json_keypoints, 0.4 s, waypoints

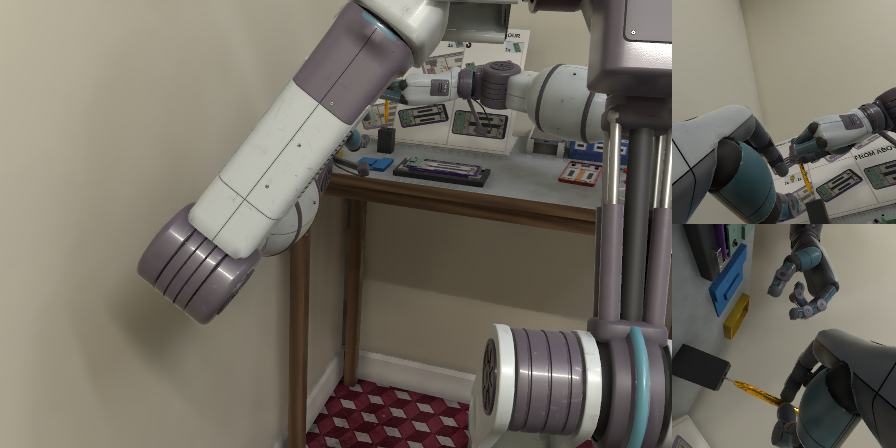R 755 333 957, 63 77 -12, -76 64 11, 0, tips 24 46 133, 28 68 136, 9 55 79. L 608 361 906, 88 -31 -36, -41 -10 -91, 12, tips 22 -35 154, 23 -82 155, 9 -54 92. Base. Camera -817 214 1254, 92 13 -37, 15 -99 3
{"right": {"points": [679.4, 241.0, 971.5, 762.7, 326.6, 956.1, 747.5, 339.4, 958.3], "thumb": [24.5, 45.6, 133.2], "index": [27.7, 68.1, 135.6], "middle": [8.7, 55.0, 79.1]}, "left": {"points": [502.7, 398.4, 949.9, 601.5, 359.5, 891.6, 614.8, 362.8, 921.0], "thumb": [21.5, -34.9, 153.5], "index": [23.5, -81.7, 154.8], "middle": [8.7, -53.9, 92.5]}, "base": [0.0, 0.0, 0.000]}

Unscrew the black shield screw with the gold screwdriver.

{"right": {"points": [678.8, 239.1, 958.7, 762.1, 324.6, 943.3, 746.9, 337.4, 945.5], "thumb": [25.2, 49.4, 131.7], "index": [27.8, 64.7, 133.9], "middle": [8.8, 55.0, 79.0]}, "left": {"points": [502.6, 398.2, 950.0, 601.4, 359.4, 891.6, 614.8, 362.7, 921.3], "thumb": [21.7, -34.7, 153.6], "index": [23.4, -81.8, 154.8], "middle": [8.6, -54.2, 92.8]}, "base": [0.1, 0.4, 0.000]}
